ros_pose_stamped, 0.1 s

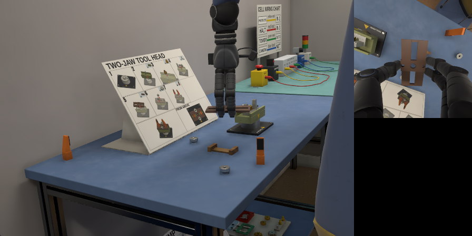R 682 -104 981, 0 1 -100, -71 70 1, 57, tips 0 -40 176, 15 40 178, -15 40 178. Camera -172 577 1233, 83 -50 -25, -53 -85 -7
pose: {position: {x: 0.6824, y: -0.1039, z: 0.9813}, orientation: {x: 0.387, y: -0.922, z: -0.004, w: 0.001}}
gripper: {position: 0.0572}
thumb: {thumb_x: 0.0000, thumb_y: -0.0398, thumb_z: 0.1764}
index: {index_x: 0.0152, index_y: 0.0398, index_z: 0.1783}
middle: {middle_x: -0.0152, middle_y: 0.0399, middle_z: 0.1781}

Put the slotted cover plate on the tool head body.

pose: {position: {x: 0.6930, y: -0.1216, z: 0.9846}, orientation: {x: 0.450, y: -0.893, z: -0.001, w: 0.003}}
gripper: {position: 0.0422}
thumb: {thumb_x: 0.0000, thumb_y: -0.0302, thumb_z: 0.1743}
index: {index_x: 0.0152, index_y: 0.0314, index_z: 0.1771}
middle: {middle_x: -0.0152, middle_y: 0.0314, middle_z: 0.1769}
